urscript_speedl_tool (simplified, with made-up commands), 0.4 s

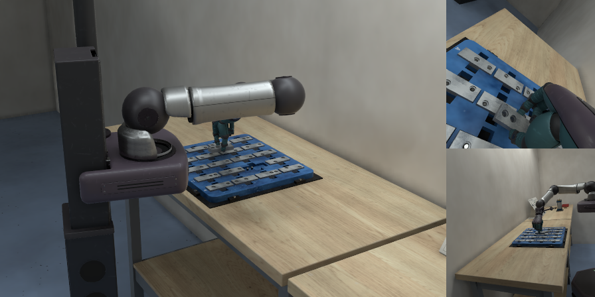R -6 750 1929, 0 100 0, -43 0 90, 11, tips 16 30 124, 15 67 126, 7 44 69, -10 40 62, -19 34 62. Base. Camera 810, 0 37 93, 100 0 0

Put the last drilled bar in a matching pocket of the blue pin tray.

speedl(in_tool([-0.097, -0.193, 0.017, 0.00, 0.00, -0.13]), a=5)
rq_move(255)
set_thumb([0.000, 0.000, 0.000])
set_index([0.000, 0.000, 0.000])
set_middle([0.000, 0.000, 0.000])
set_ring([0.000, 0.000, 0.000])
set_little([0.000, 0.000, 0.000])
set_base([0.000, 0.000, 0.000])
